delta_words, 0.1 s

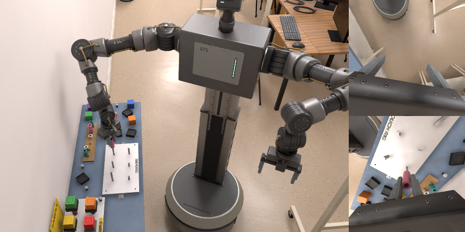R -299 1239 1085, 0 100 0, -62 0 -78, 21. L 396 988 710, 0 100 0, 93 0 -38, 110. Base. Camera 1359, 1 70 72, 100 -2 0

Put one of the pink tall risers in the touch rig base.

R down 14 tipaway 0 close 21 L right 0 B500500500
